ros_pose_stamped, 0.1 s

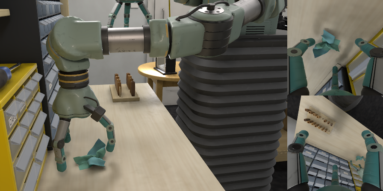R 445 83 258, 0 0 -100, 0 100 0, 142, tips 0 -82 147, 71 41 147, -71 41 147. L 606 438 36, -1 0 -100, 50 87 -1, 114, tips 0 65 147, 57 -33 147, -56 -33 146. Camera 566 962 341, -18 -93 -33, -98 19 2
right_pose: {position: {x: 0.4453, y: 0.0828, z: 0.2581}, orientation: {x: 0.000, y: -1.000, z: 0.001, w: 0.001}}
right_gripper: {position: 0.1421}
right_thumb: {thumb_x: 0.0000, thumb_y: -0.0818, thumb_z: 0.1467}
right_index: {index_x: 0.0707, index_y: 0.0407, index_z: 0.1467}
right_middle: {middle_x: -0.0707, middle_y: 0.0407, middle_z: 0.1467}
left_pose: {position: {x: 0.6064, y: 0.4377, z: 0.0359}, orientation: {x: -0.259, y: -0.966, z: 0.002, w: 0.003}}
left_gripper: {position: 0.1144}
left_thumb: {thumb_x: 0.0000, thumb_y: 0.0653, thumb_z: 0.1466}
left_index: {index_x: 0.0566, index_y: -0.0327, index_z: 0.1466}
left_middle: {middle_x: -0.0562, middle_y: -0.0325, middle_z: 0.1462}

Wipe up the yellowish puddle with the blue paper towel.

right_pose: {position: {x: 0.4452, y: 0.0827, z: 0.2582}, orientation: {x: 0.000, y: -1.000, z: 0.001, w: 0.001}}
left_pose: {position: {x: 0.5875, y: 0.4428, z: 0.0810}, orientation: {x: -0.259, y: -0.966, z: 0.002, w: 0.004}}
left_gripper: {position: 0.1148}
left_thumb: {thumb_x: 0.0000, thumb_y: 0.0655, thumb_z: 0.1466}
left_index: {index_x: 0.0571, index_y: -0.0332, index_z: 0.1462}
left_middle: {middle_x: -0.0566, middle_y: -0.0326, middle_z: 0.1461}
